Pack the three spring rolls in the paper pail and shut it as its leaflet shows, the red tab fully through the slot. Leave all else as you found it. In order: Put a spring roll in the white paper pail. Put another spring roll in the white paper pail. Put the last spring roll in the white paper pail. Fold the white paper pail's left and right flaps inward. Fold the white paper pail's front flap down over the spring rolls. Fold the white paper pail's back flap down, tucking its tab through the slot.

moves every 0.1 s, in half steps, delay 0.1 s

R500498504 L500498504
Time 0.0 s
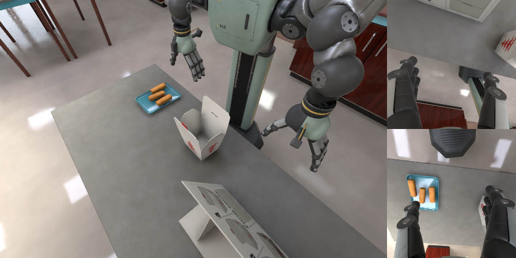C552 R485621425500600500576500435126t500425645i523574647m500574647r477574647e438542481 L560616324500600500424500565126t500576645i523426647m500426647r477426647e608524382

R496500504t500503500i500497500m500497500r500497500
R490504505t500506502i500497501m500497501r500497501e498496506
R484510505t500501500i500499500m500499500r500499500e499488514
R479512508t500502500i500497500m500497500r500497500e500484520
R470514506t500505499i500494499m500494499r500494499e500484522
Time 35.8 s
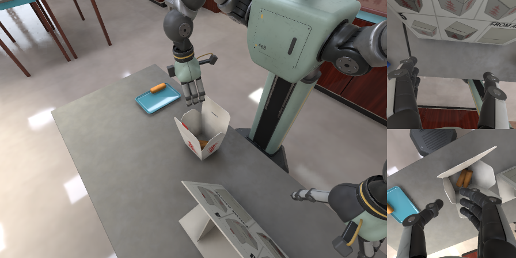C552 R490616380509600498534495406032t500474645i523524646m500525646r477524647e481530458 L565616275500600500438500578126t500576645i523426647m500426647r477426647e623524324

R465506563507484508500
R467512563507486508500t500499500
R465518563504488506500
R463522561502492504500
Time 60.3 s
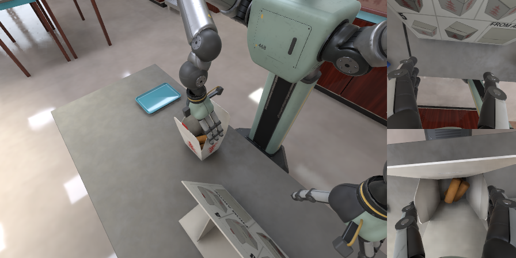C552 R500638364509599508562500422126t500424644i523575646m500575646r477576645e487541430 L565616275500600500438500578126t500576645i523426647m500426647r477426647e623524324

Rt500504501i500497501m500497501r500497501
Rt500504501i500497501m500496501r500497501
Rt500503501i500496501
Rt500503502i500495501m500496501r500497501
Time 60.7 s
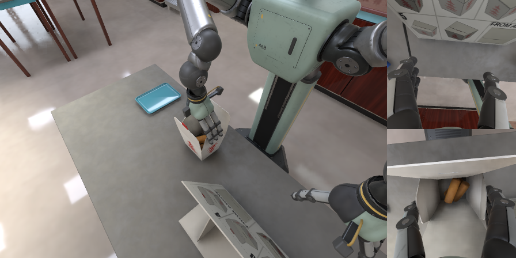C552 R500638363510599508562500422126t500427646i523572647m500572647r477573646e487541430 L565616275500600500438500578126t500576645i523426647m500426647r477426647e623524324

Rr500497501
Rt500503501r500496501
hold
Rt500501500
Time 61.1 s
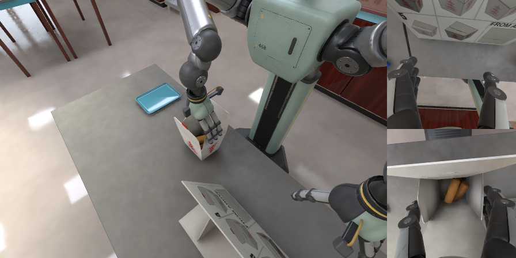C552 R500638363510599508562500422123t500429647i523569648m500570647r477571647e487541430 L565616275500600500438500578126t500576645i523426647m500426647r477426647e623524324

Rt500501500
hold
Ri500498500r500497500
hold
Rr500497501
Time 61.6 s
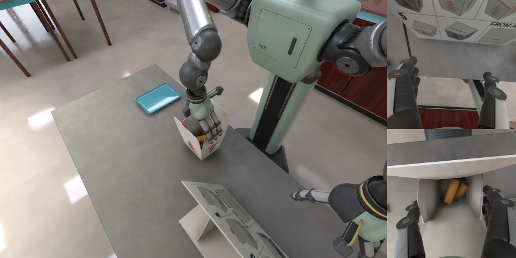C552 R500638364510599508562500422123t500429646i523568648m500570648r477570647e487541431 L565616275500600500438500578126t500576645i523426647m500426647r477426647e623524324

Rt500502500m500498500
hold
Rm500499500r500497501
Rt500503501i500498501r500496501
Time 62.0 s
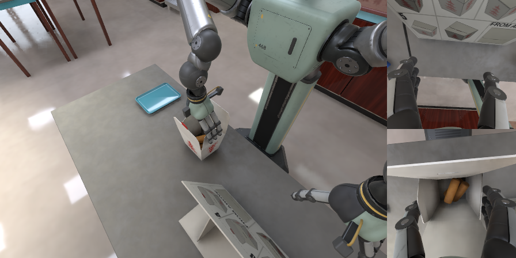C552 R500638364510599508562500422122t500429646i523568648m500569647r477569647e487541431 L565616275500600500438500578126t500576645i523426647m500426647r477426647e623524324

Rm500498501
hold
Ri500498500m500499500
hold
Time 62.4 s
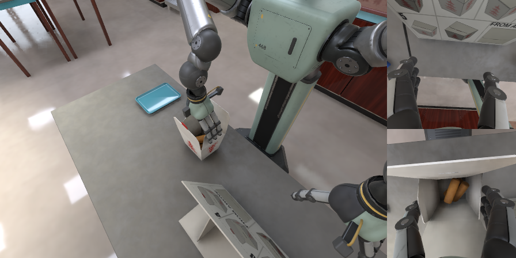C552 R500638364510599508562500422121t500429646i523566648m500568648r477568647e487541431 L565616275500600500438500578126t500576645i523426647m500426647r477426647e623524324

Rt500504501i500498500m500498500r500496501
R500494502t500507502i500497501m500497501r500495502
R500490500t500508502i500496501m500496501r500494502
R502488502t500511503i500495501m500494501r500492502
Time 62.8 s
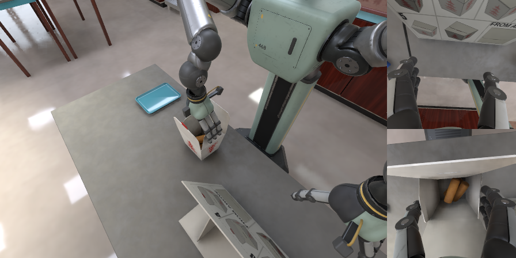C552 R500638363510599508562500422116t500432647i523564648m500566648r477566648e488541430 L565616275500600500438500578126t500576645i523426647m500426647r477426647e623524324

R502490504t500510502m500495501r500492501
R500492504t500510502i500496501m500495501r500492501
R498494502t500506500i500497500m500497500
Rt500500499i500500499m500500499r500497500
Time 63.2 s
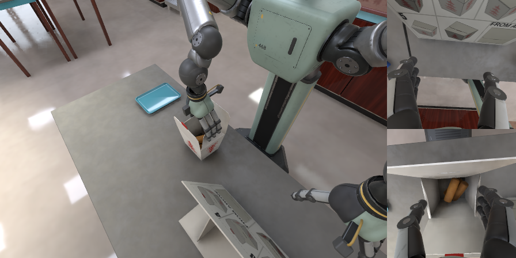C552 R500636363510599508562500422103t500440649i523560649m500561649r477561649e488540431 L565616275500600500438500578126t500576645i523426647m500426647r477426647e623524324

Rt500496498i500503498m500503498r500500499
R500498504t500497498i500502499m500502499r500499499
Rt500500498i500500499m500500499
Rt500502499i500498500m500498500r500497500
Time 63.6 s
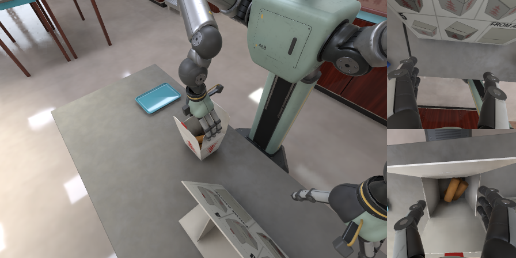C552 R500636363510599508562500422107t500437646i523561648m500562648r477562648e488540431 L565616275500600500438500578126t500576645i523426647m500426647r477426647e623524324

R500500502t500503500i500498500m500498500r500496500
R502502502t500503500i500498500m500498500
R502504504
R502506504t500503500i500498500m500498500
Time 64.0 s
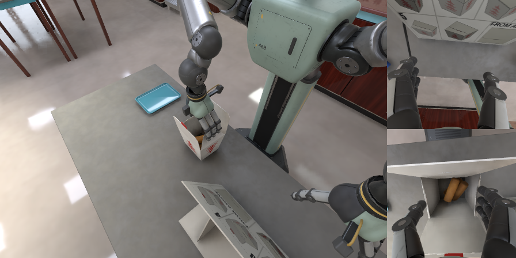C552 R500636363509599508562500422103t500439646i523559648m500560647r477560647e488540431 L565616275500600500438500578126t500576645i523426647m500426647r477426647e623524324

R502508504r500497500
R502508504t500502500i500498500m500498500r500497500
R500506504t500503500r500497500
Ri500498500m500498500r500497500
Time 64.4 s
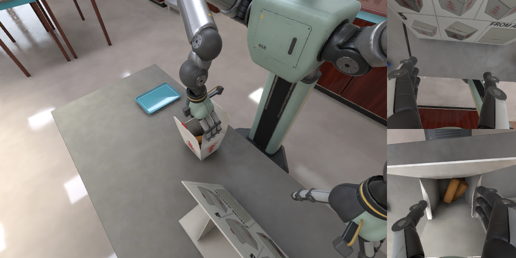C552 R500638363509599508562500422099t500441646i523557648m500558647r477558647e488541430 L565616275500600500438500578126t500576645i523426647m500426647r477426647e623524324

Rt500503500i500498500m500498500
Rm500498500r500497501
Rt500503500i500498500m500498500
Rm500498500r500496501
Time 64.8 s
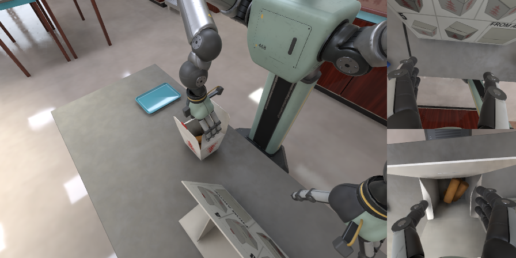C552 R500638363509599508562500422096t500443646i523556647m500556647r477557647e487541430 L565616275500600500438500578126t500576645i523426647m500426647r477426647e623524324

Rt500503500i500498500r500496500
Rm500498500
Rt500503500i500498500
Rt500503500m500498500r500496500
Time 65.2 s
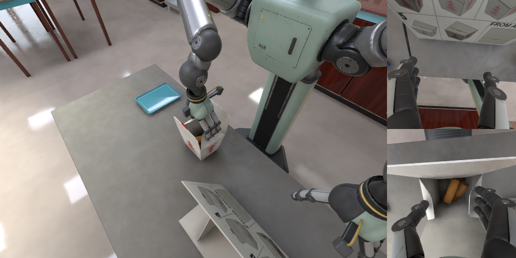C552 R500638363510599508562500422093t500444646i523554647m500554647r477555647e487541430 L565616275500600500438500578126t500576645i523426647m500426647r477426647e623524324

Rt500503500i500498500
Rt500503500m500498500r500496500
Rt500504500i500498500m500498500r500496500
Rr500496500
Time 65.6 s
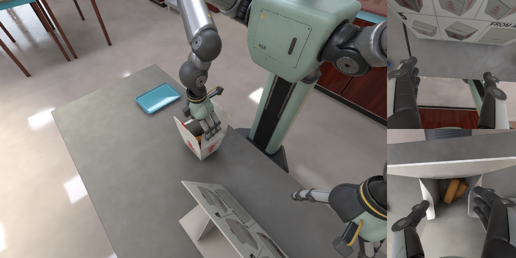C552 R500638363510599508562500422090t500445645i523552647m500553647r477554647e487541430 L565616275500600500438500578126t500576645i523426647m500426647r477426647e623524324

Ri500498500m500498500r500496500
Rt500504500m500498500
Ri500498500m500498500r500496501
Rt500504500m500498500r500495501
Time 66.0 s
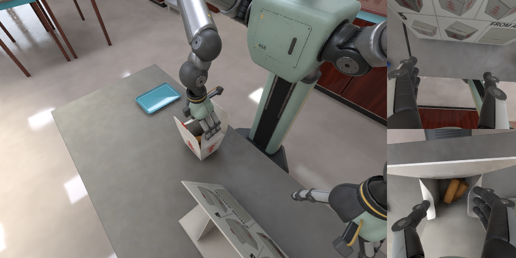C552 R500638363510599508562500422086t500447645i523550647m500551647r477553647e487541430 L565616275500600500438500578126t500576645i523426647m500426647r477426647e623524324

Ri500498499m500498500r500495500
Rt500504500m500498500
Ri500498500m500498500
Rt500505500i500498500m500497500r500496500
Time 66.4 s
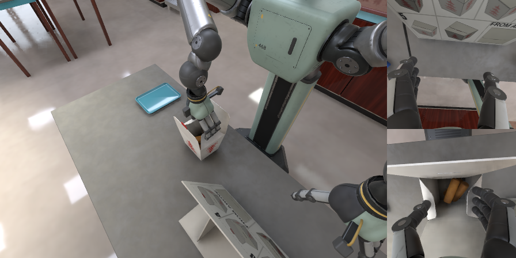C552 R500638363510599508562500422082t500449645i523548647m500549647r477550647e487541430 L565616275500600500438500578126t500576645i523426647m500426647r477426647e623524324

Ri500498500r500496500
Ri500498500r500495500
Rt500504500i500498500m500498500r500495500
Rt500504500i500498500m500498500r500495500
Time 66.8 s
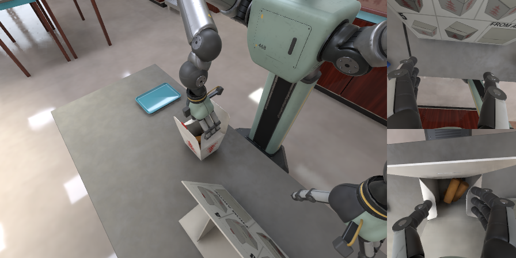C552 R500638363510599508562500422078t500451645i523546647m500547647r477548647e487541430 L565616275500600500438500578126t500576645i523426647m500426647r477426647e623524324

Rt500504500i500498500m500498500
Rt500504500i500498500m500498500r500495500
Rt500504500i500498500m500497500
Rt500504500i500498500
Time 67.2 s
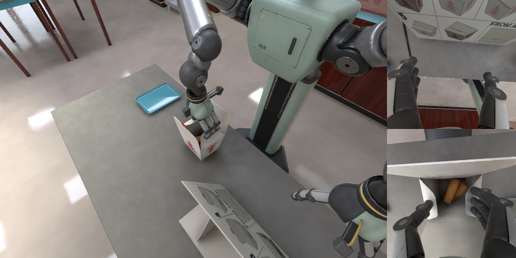C552 R500638363510599508562500422073t500454645i523544647m500545647r477546647e487541430 L565616275500600500438500578126t500576645i523426647m500426647r477426647e623524324

Rt500504500i500497500r500496500
Rt500505500i500497500m500497500r500495500
Ri500497500r500494500
Rt500505499i500497500m500497499r500494500
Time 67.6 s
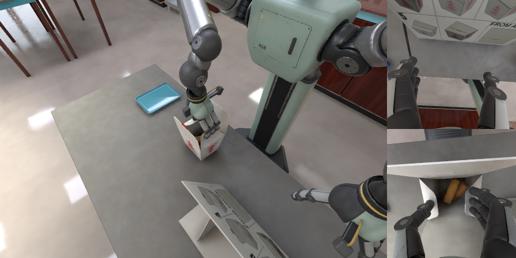C552 R500638363510599508562500422067t500457645i523541647m500542647r477544647e487541430 L565616275500600500438500578126t500576645i523426647m500426647r477426647e623524324

Rt500505500i500497500m500497500
Rt500505500i500496500m500497500r500495500
Rt500505500i500496500m500496500r500494500
hold
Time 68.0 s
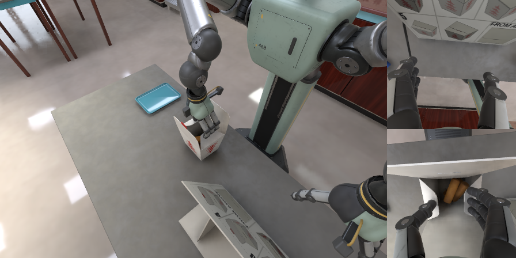C552 R500638363510599508562500422060t500461645i523537647m500539647r477540647e487541430 L565616275500600500438500578126t500576645i523426647m500426647r477426647e623524324

Rt500501500i500501500m500500499r500499500
Rt500499500i500503500m500502500
R502500504r500501500
R502502504t500498500r500501500
